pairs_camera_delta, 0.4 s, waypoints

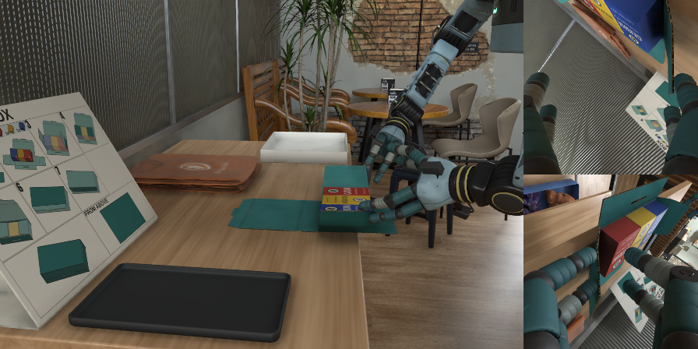R 263 -12 1162, -51 68 -52, 12 -55 -83, 25, tips 19 -21 131, 19 21 131, -19 20 131, -19 -22 131. L 221 14 881, -67 -1 74, -47 78 -41, 112, tips 19 67 131, 19 -66 131, -19 -66 131, -19 65 131. Base. Camera 354, -1 -97 -25

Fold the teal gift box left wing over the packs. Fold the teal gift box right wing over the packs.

R: position x=-5 y=-16 z=-56 rotation rx=-0.1 ry=+0.3 rz=+0.3 grip=-1 thumb thumb_x=+0 thumb_y=+0 thumb_z=-1 index index_x=+0 index_y=+0 index_z=+0 middle middle_x=+0 middle_y=+0 middle_z=+0 ring ring_x=+0 ring_y=+1 ring_z=-1 | L: position x=-10 y=-42 z=+41 rotation rx=-2.0 ry=+4.4 rz=-15.2 thumb thumb_x=+0 thumb_y=+0 thumb_z=+0 index index_x=+0 index_y=+0 index_z=+1 middle middle_x=+0 middle_y=+0 middle_z=+0 ring ring_x=+0 ring_y=+0 ring_z=+0 | base forward=+0 left=+0 turn_left=+0.0
